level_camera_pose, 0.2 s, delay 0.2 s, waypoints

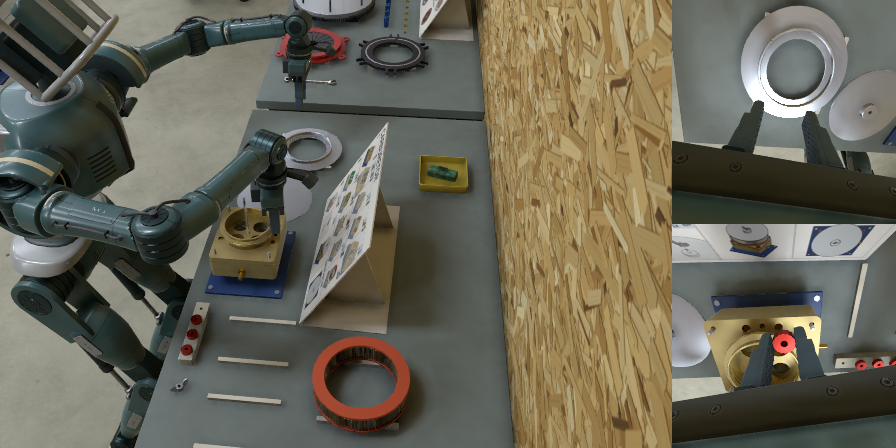R -147 1034 1104, -1 100 -1, 8 -1 -100, 23. L -111 1047 1624, -2 98 -17, -10 -17 -98, 43. Base. Camera 2019, -1 68 73, 100 1 0
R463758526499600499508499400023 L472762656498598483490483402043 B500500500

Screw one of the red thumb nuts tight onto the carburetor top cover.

R463758536500600500534500406000 L472762656499598483490483402043 B500500501
